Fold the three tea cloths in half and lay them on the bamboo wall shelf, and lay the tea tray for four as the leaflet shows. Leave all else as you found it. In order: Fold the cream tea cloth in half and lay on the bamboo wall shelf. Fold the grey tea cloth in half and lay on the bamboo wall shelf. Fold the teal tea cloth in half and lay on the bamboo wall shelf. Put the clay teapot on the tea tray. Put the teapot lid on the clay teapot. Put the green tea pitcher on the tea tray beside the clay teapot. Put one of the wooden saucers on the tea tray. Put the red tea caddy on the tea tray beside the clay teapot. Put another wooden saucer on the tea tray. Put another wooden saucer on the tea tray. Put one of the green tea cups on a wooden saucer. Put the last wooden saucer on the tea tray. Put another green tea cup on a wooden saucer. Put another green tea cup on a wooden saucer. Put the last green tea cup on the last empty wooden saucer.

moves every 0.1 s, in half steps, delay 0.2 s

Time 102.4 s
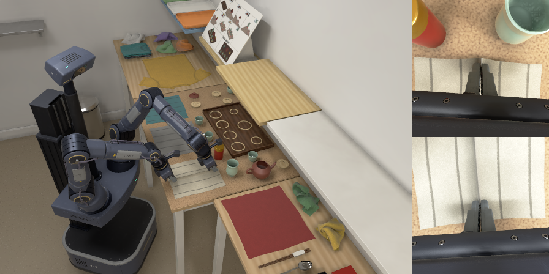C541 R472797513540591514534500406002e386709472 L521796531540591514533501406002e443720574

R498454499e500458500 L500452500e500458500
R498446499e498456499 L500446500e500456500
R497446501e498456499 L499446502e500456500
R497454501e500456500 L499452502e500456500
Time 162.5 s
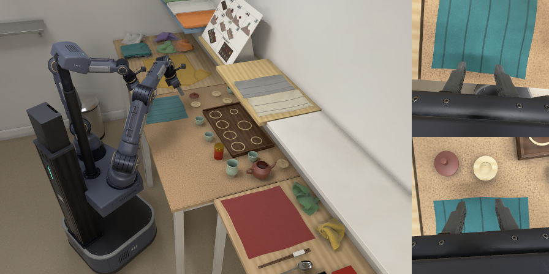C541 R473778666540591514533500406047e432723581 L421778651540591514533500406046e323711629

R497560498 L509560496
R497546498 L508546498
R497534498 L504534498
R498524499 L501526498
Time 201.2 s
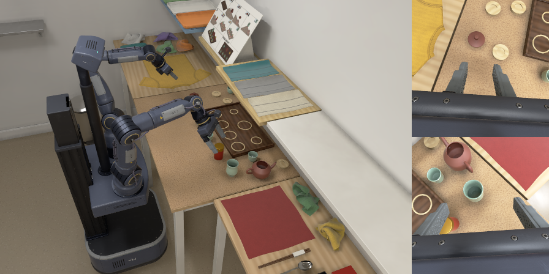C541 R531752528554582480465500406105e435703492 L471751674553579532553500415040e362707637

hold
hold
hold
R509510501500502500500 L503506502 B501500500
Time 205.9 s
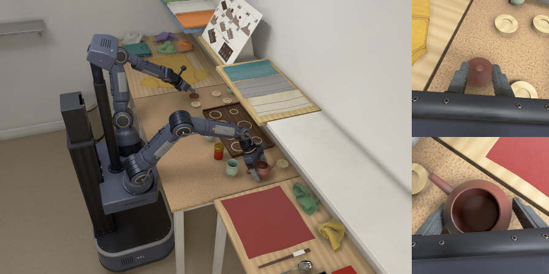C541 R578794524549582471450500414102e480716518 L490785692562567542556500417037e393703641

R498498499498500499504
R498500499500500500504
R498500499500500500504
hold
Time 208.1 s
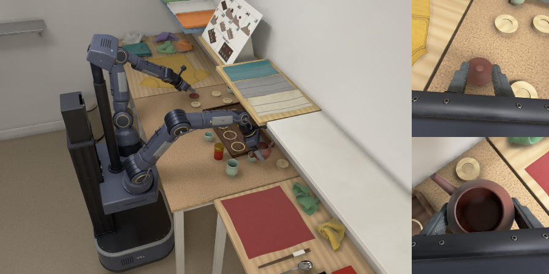C541 R580777544557582491484500401092e477713517 L490785692562567542556500417037e393703641

R494500562501472498500
R494502565502470501500
R495500568502468501500
R494500565500468500500
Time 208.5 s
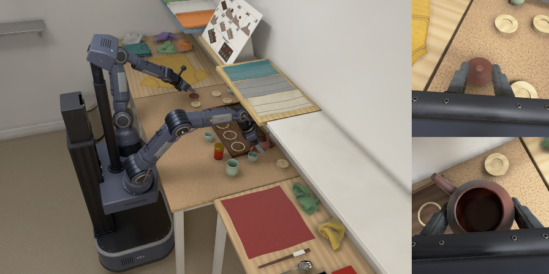C541 R579777558558582503505500400092e478715518 L489785692562567542556500417037e393703641

R492502568501468498500
R492504568501468498500
R492502568500466500500
R490502567500466500500
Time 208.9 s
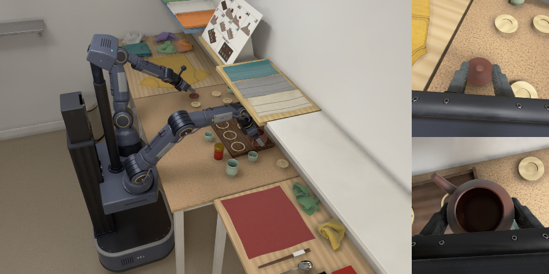C541 R577778574555582518531501405092e482717519 L489785692562567542556500417037e393703641

R490502567500468500500
R489502566501468498500
R486502562501470498500
R487504558501470498500
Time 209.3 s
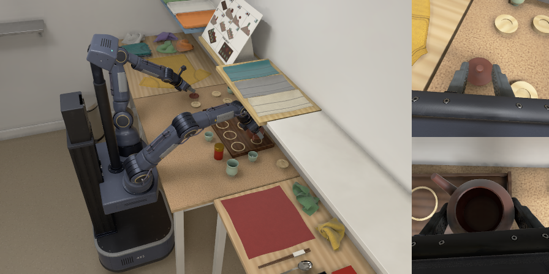C541 R576779587550582529550500413092e486721522 L490785692562567542556500417037e393703641

R486506560500468500500
R486506562502468501500
R483508565502468501500
R483510565500468500500
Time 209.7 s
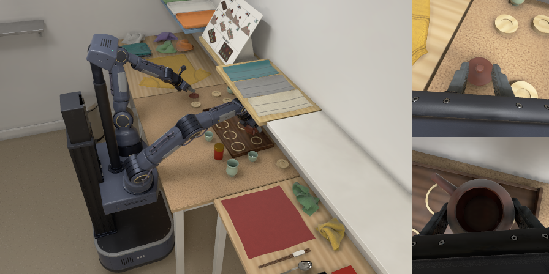C541 R573781600542582540569500427092e491726525 L489785692562567542556500417037e393703641

R483512560501470498500e529540525
R487512554501472498500e527540524
R490512541500476500500 L498498499
R490510531500482500500
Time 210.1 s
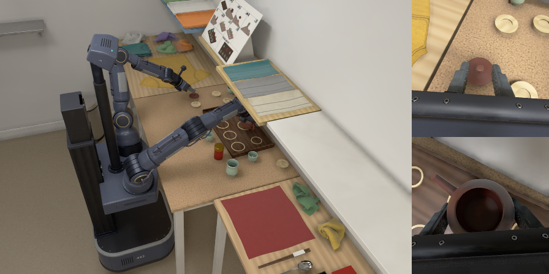C541 R570783613532581548583500445092e496734530 L489785692562567542556500417037e392704641

R492514521500488500500
R494514513501492498500
R494514506
R494510501500498500500
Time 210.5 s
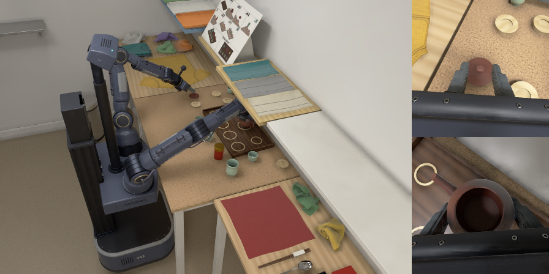C541 R568787620526582552589500455092e498738533 L489785692562567542556500417037e393703641

R498504499
R498500499
hold
hold
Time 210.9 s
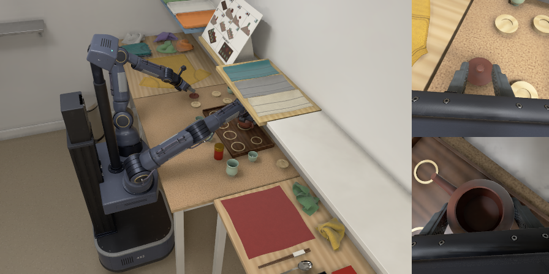C541 R568789620525582552590500456092e499738533 L489785692562567542556500417037e393703641

R497498498
R494500498
R494502498
R496502500
R496502500
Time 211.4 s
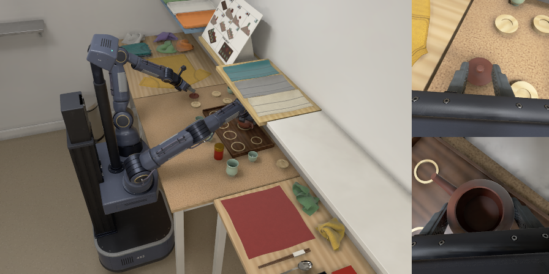C541 R567789620525582552590500456092e498738533 L489785692562567542556500417037e393703641

R497502501
R498502499
R499504497
R499504497
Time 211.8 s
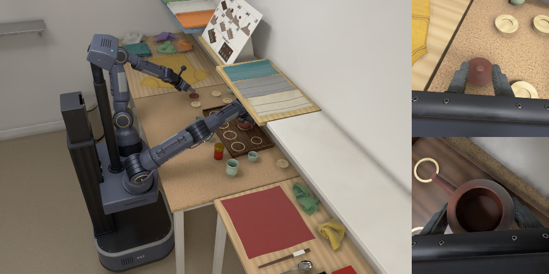C541 R567790621525582552590500456092e499738533 L489785692562567542556500417037e393703641

R498502499
hold
hold
R498500499
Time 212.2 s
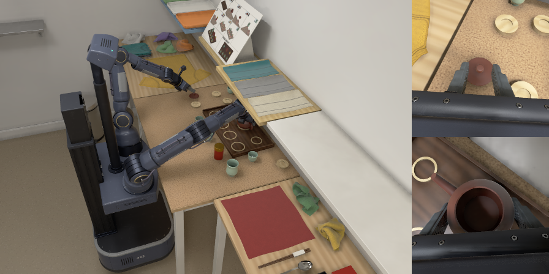C541 R567791621525582552590500456092e499738533 L489785692562567542556500417037e393703641

R498502499500500500514
R498502499500500500504
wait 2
R498498499500500500493
hold
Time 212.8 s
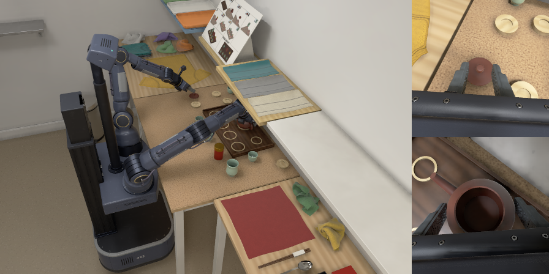C541 R567792621525582552590500456099e499738533 L489785692562567542556500417037e393703641

R498498499500500500506
hold
R499498497500500500506
hold
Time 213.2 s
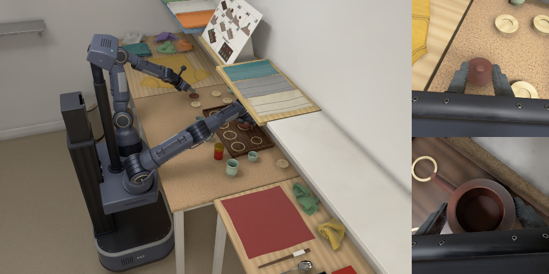C541 R567792621525582552590500456102e499739533 L489785692562567542556500417037e393703641

hold
R498494496
R497488493
R495480490
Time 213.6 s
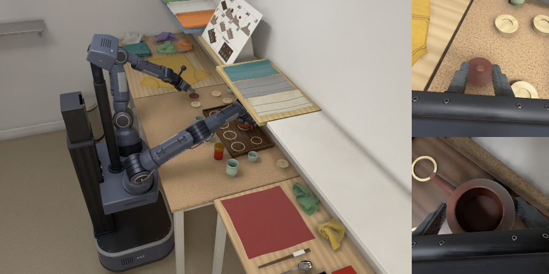C541 R567791620525582552590500456108e499738533 L489785692562567542556500417037e393703641

R492474486
R491466480
R490464479
R490460479
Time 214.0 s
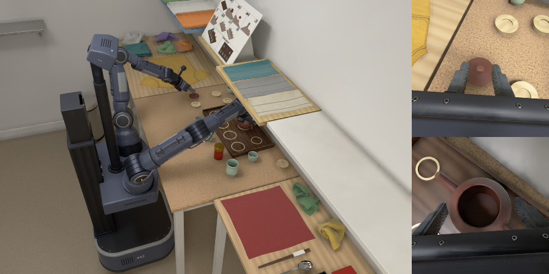C541 R566787618525582552590500456108e497736530 L489785692562567542556500417037e393703641

R488462478
R490466479
R493472481
R495484490
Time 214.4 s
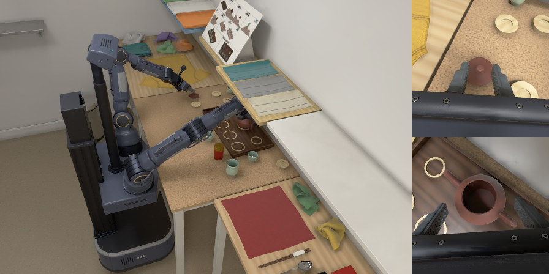C541 R564779614525582552590500456108e495731527 L489785692562567542556500417037e393703641

hold
R498498499
hold
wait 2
R491496480503506499497 L502502501500500500503
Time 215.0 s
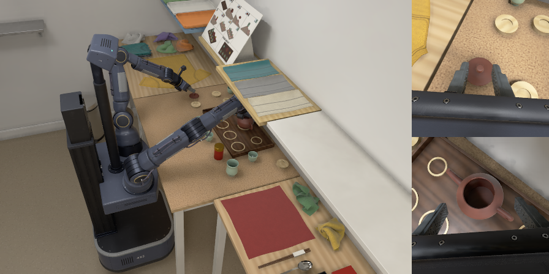C541 R564777612525582552590500456108e494730526 L489785692562567542556500417037e393703641

R483492463504514498506 L506506502500500500497
R479490447504520498500 L506510502
R476490437502524497500 L507512504501500498496
R472488428501526498496 L507514504
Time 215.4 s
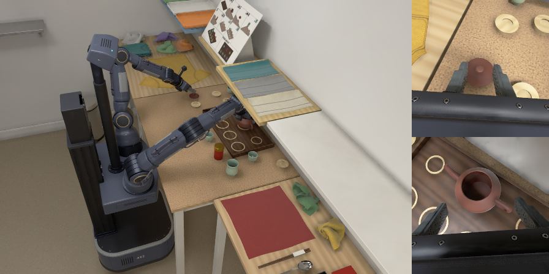C541 R561776606530580551586500449104e490724519 L491787693561567542556500417040e395703642

R469486426503526499500 L508512503
R470486424504526498496 L508512503
R472488425503524499500 L505510503500500500496
R473488423501524498497 L503510502
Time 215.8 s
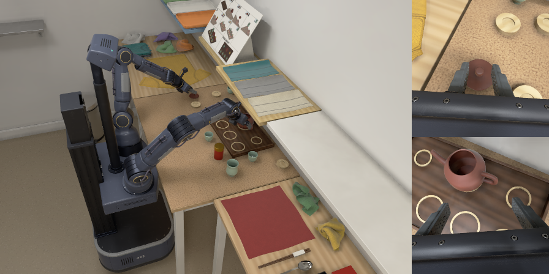C541 R556774591541579546575500434096e477715509 L492790694562566542556500417036e399704642

R475490425501522498500 L502508501
R474492422501522498497 L502508501
R473494419500522500500 L501506503
R472492418500522500500 L502506501
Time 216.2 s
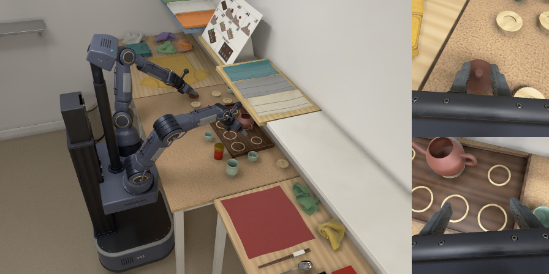C541 R551772575549577540562500422090e465708501 L493792694562567542556500417032e402704641

R472490418501522498496
R473492419501522498500 L500500500
R474494422500520500497 L499498502500500500496
R477496421500520500500
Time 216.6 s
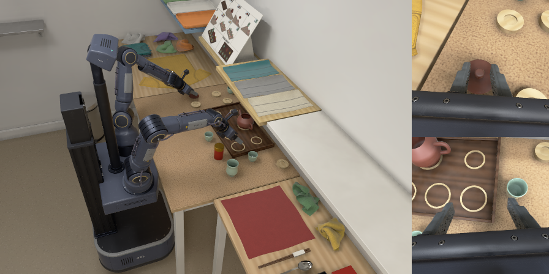C541 R545770558556577532549501413086e451705495 L494793694562567542556500417032e404704641

R476496426500518500497
R479494437500516500500
R481496440500516500500 L498498499500500500496
R483504449500514500500
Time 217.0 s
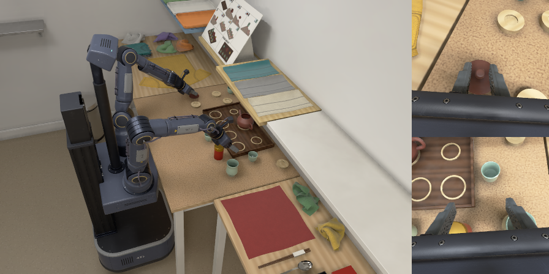C541 R541770543560576525537501407080e440704491 L494793695562567542556500417028e404704641

R483512452498512499500 L498498499500500500496
R483522456498512499500
R483528460500512500497 L498500499500500500496
R484534462500510500507
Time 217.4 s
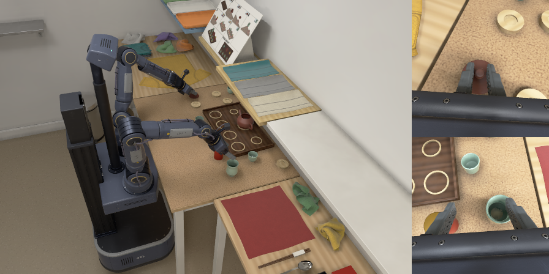C541 R537772533562576518528500404080e434703489 L494793695562567542556500417020e404704642

R486536465500510500500 L498500499500500500496
R489534469500508500500
R490526479500506500500 L498498499500500500496
R493516488
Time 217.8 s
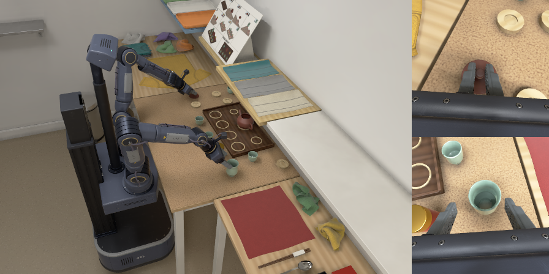C541 R535780526563576514521501402077e432703489 L494793695562567542556500417015e404704642

R498504496
R498500499
R498498499500500500503
hold
hold
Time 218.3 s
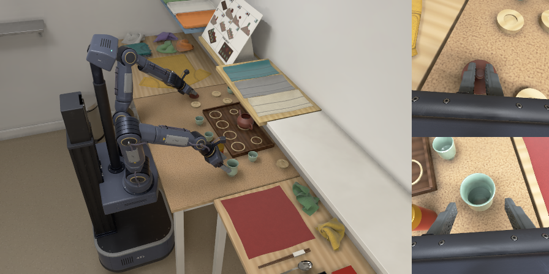C541 R534782524563576513520501402077e432703489 L494793694562567542556500417015e404704642

L500486500
R497498501500500500496 L502474497
L504464493
L506458490
R498500499500500500506 L510458485500502500500
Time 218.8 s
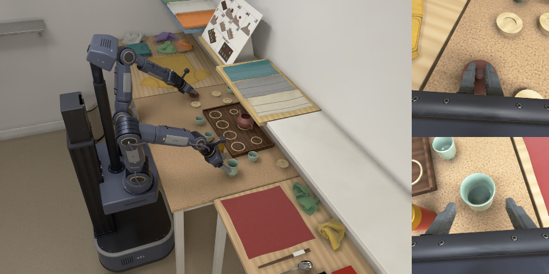C541 R534782524563576513520500402080e432703489 L494790694562567542556500417015e400704643

L511462483501504498500
L516468479
L519474474500502500500
L525478468500502500500
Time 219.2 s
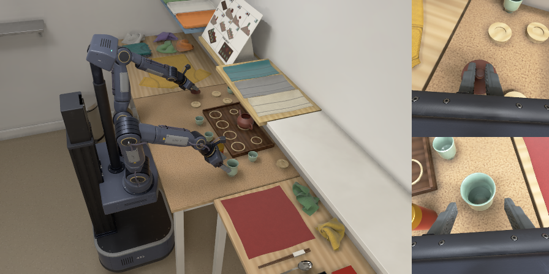C541 R534782524563576513520500402076e432703489 L496782691562567541555500416015e396704642

L530478460500504500500
L537478453500506500500
L540480448
L543482444500504500500
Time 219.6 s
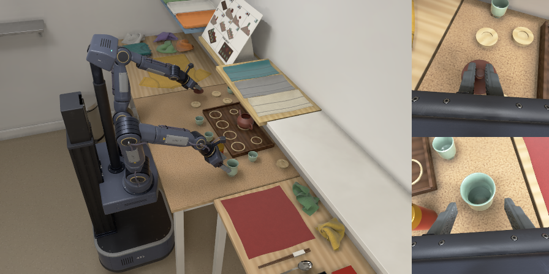C541 R534782524563576513520500402076e432703489 L504776683563567539553500415015e398704642

L546480439501506498500
L549482438
L550486437500504500500
L552486436500506500500
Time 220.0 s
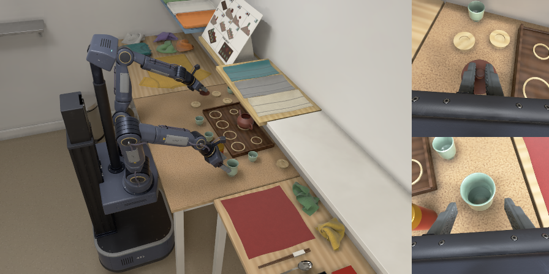C541 R534782524563576513520500402076e432703489 L512773672564567538550500414015e404703640

L551486442
L554488442500504500500
L553492443500506500500
L550496444
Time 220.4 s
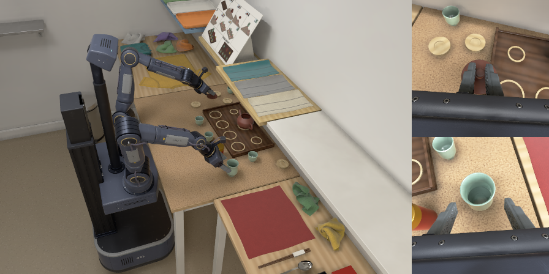C541 R534782524563576513520500402076e432703489 L524771660565567536548500412015e413704637

L553498443499506497500
L556498441
L560498439500506500500
L561498437500506500500
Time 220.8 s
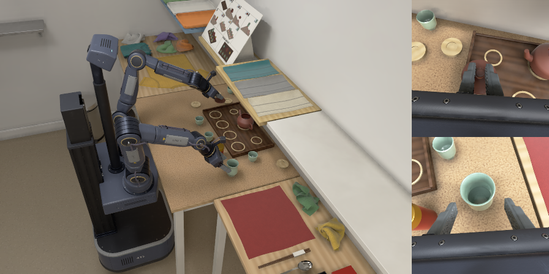C541 R534782524563576513520500402076e432703489 L535770648567567533544500410015e424706633

L562498440500506500500
L559496445501504498500
L558496447501504498500
L554496449501504498500
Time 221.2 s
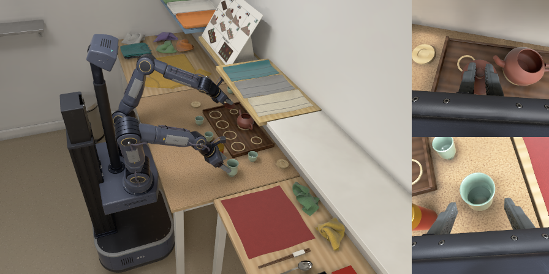C541 R534782524563576513520500402076e431703489 L549770635568567531541500409015e436710628

L550498456500504500500
L540498464
L531500470498502499500
L524500477
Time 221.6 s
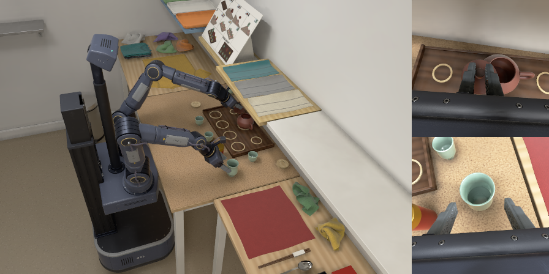C541 R534782524563576513520500402076e431703489 L560770625568567529539501408015e446716623

L518502483
L516504486
L512504489
L510506492
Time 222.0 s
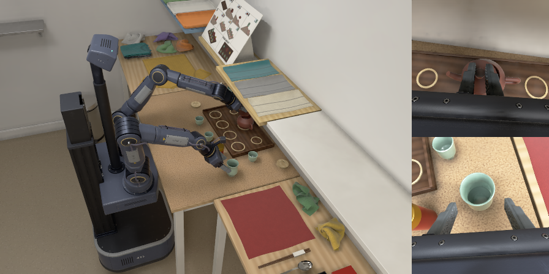C541 R534782524563576513520501402076e431703489 L566771620569567528538500408015e450719620

L505504496
L501502498
hold
hold
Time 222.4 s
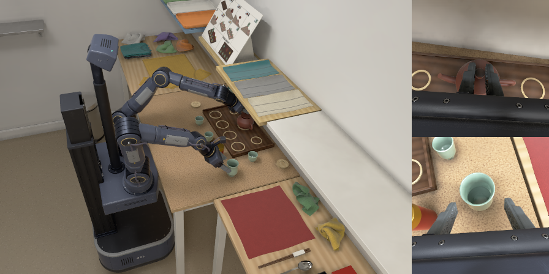C541 R534782524563576513520501402076e431703489 L568772619569567528538500408015e452721619

hold
hold
L498498503
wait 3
L496498502
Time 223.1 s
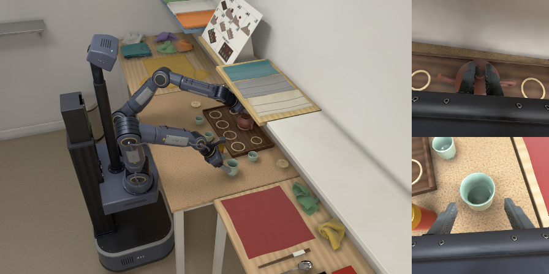C541 R534782524563576513520501402076e431703489 L568772619569567528538500408015e452721619

L494500501
L494502501
L494504501
L496504502
L497504501
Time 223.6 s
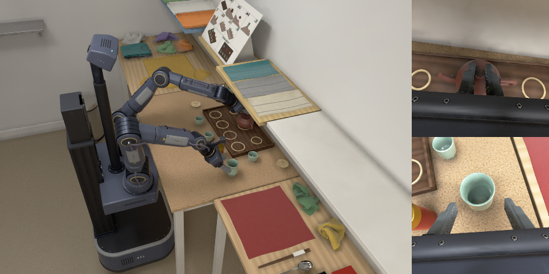C541 R534782524563576513520501402076e431703489 L567773619569567528538500408015e452720619

L497506501
L497508501
hold
L500502500
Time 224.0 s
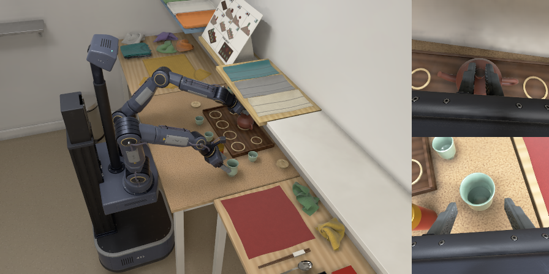C541 R534782524563576513520501402076e431703489 L567775619569567528538500408015e452720619

hold
hold
L497502501500500500514
L497502501500500500504
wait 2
L497500501500500500508
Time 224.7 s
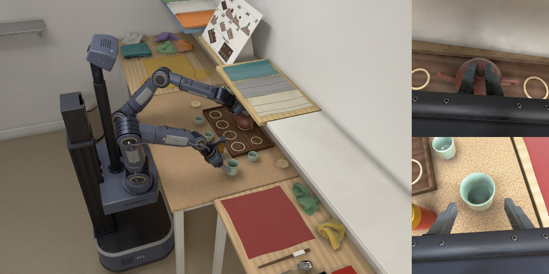C541 R534782524563576513520501402076e432703489 L567775619569566529538500408015e452720619

hold
hold
hold
L497498501500500500503
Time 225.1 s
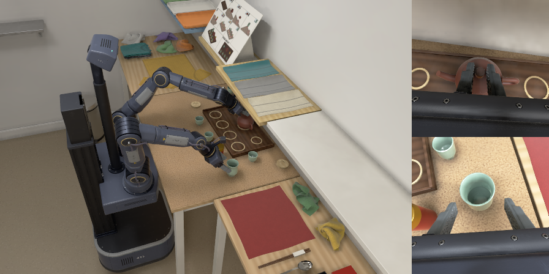C541 R534782524563576513520501402076e431703489 L567775619569567529538500408030e452720619

L496494500
L491490499
L484486495
L481484493500500500505
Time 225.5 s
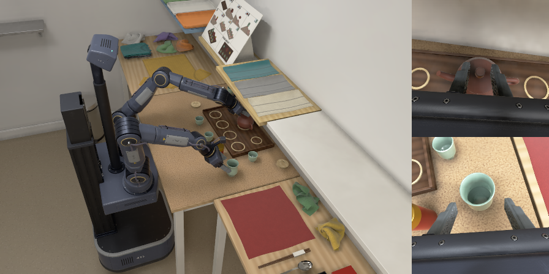C541 R534782524563576513520501402076e431703489 L567775619569567529538500408033e451720619

L479482492
L477480492
L475482494
L479484496
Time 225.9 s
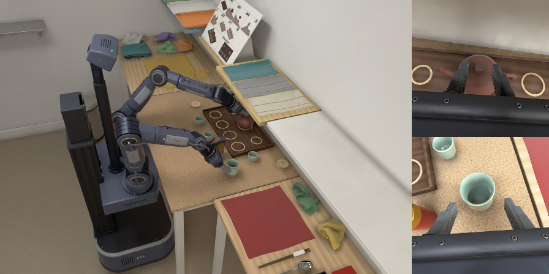C541 R534782524563576513520501402076e431703489 L563772617569567529538500408038e448717619

L486490496
L494494498500500500505
hold
hold
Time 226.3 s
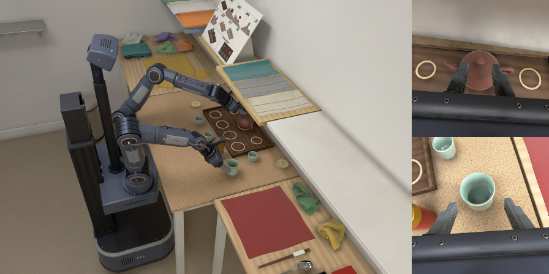C541 R534782524563576513520501402076e431703489 L560769616569567529538500408038e445715619

hold
L499500502500500500497
hold
hold
